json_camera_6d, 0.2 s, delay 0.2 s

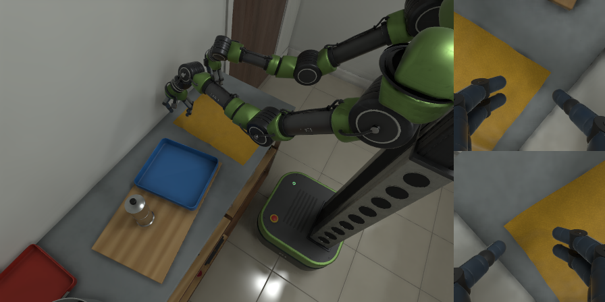R -64 -342 1248, -4 52 85, 50 75 -43, 55, tips 0 -37 145, 12 35 147, -12 35 147. L -207 -176 1137, -4 52 85, -99 -12 2, 55, tips 0 37 146, 12 -36 147, -12 -35 147. Base. Camera 978, 4 -52 -85
{"right": {"position": [-0.064, -0.342, 1.248], "rotation": [0.866, -0.408, 0.289, 0.498, 0.751, -0.434], "gripper": 0.055, "thumb": [0.000, -0.037, 0.145], "index": [0.012, 0.035, 0.147], "middle": [-0.012, 0.035, 0.147]}, "left": {"position": [-0.207, -0.176, 1.137], "rotation": [-0.111, 0.846, -0.522, -0.993, -0.115, 0.025], "gripper": 0.055, "thumb": [0.000, 0.037, 0.146], "index": [0.012, -0.036, 0.147], "middle": [-0.012, -0.035, 0.147]}, "base": [0.000, 0.000, 0.000]}

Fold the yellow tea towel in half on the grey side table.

{"right": {"position": [-0.064, -0.334, 1.263], "rotation": [0.833, -0.458, 0.311, 0.552, 0.719, -0.421], "gripper": 0.056, "thumb": [0.000, -0.037, 0.145], "index": [0.012, 0.036, 0.147], "middle": [-0.012, 0.035, 0.147]}, "left": {"position": [-0.203, -0.166, 1.152], "rotation": [-0.174, 0.835, -0.522, -0.984, -0.164, 0.066], "gripper": 0.056, "thumb": [0.000, 0.036, 0.146], "index": [0.012, -0.036, 0.147], "middle": [-0.012, -0.035, 0.147]}, "base": [0.000, 0.000, 0.000]}
